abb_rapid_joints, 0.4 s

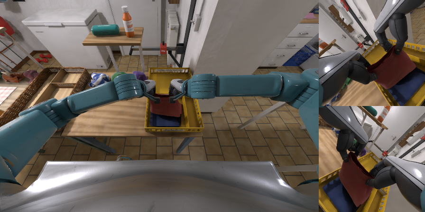R joints 79 38 -93 126 34 -73 85, 425 -65 244, 3 13 -99, 97 21 6, 3, tips 16 38 125, 21 58 126, 4 56 126. L joints 55 28 -69 122 26 -86 68, 428 32 236, 3 -13 -99, -97 22 -6, 0, tips 14 -38 124, 16 -54 125, 6 -45 63. Torso joints 418. Base. Head 0 57. Camera 105 0 661, 54 0 -84, 0 -100 0
T_ROB_R: MoveAbsJ [78.6,38.1,-93.2,126.0,34.2,-73.2,85.4], vmax, fine, tool0;
T_ROB_R: g_MoveTo 3.4;
T_ROB_R: Set_thumb [15.7,38.4,124.8];
T_ROB_R: Set_index [21.3,57.9,126.2];
T_ROB_R: Set_middle [4.0,55.7,125.7];
T_ROB_L: MoveAbsJ [54.7,28.2,-68.9,121.7,25.9,-85.6,68.2], vmax, fine, tool0;
T_ROB_L: g_MoveTo 0.0;
T_ROB_L: Set_thumb [14.2,-38.1,124.0];
T_ROB_L: Set_index [16.3,-54.2,124.9];
T_ROB_L: Set_middle [6.5,-44.9,62.8];
Set_torso [417.7];
Set_base [0.0,0.0,0.0];
Set_head [0.0,57.3];

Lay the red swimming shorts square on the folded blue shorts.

T_ROB_R: MoveAbsJ [76.3,37.5,-96.3,131.6,32.4,-77.4,90.2], vmax, fine, tool0;
T_ROB_R: g_MoveTo 0.0;
T_ROB_R: Set_thumb [15.6,41.7,123.9];
T_ROB_R: Set_index [20.6,55.3,125.3];
T_ROB_R: Set_middle [4.2,54.9,125.5];
T_ROB_L: MoveAbsJ [51.6,29.3,-72.0,127.0,24.7,-88.9,71.8], vmax, fine, tool0;
T_ROB_L: Set_thumb [18.3,-62.6,113.7];
T_ROB_L: Set_index [21.6,-30.3,113.0];
T_ROB_L: Set_middle [6.5,-45.0,62.7];
Set_base [0.1,-0.1,0.0];
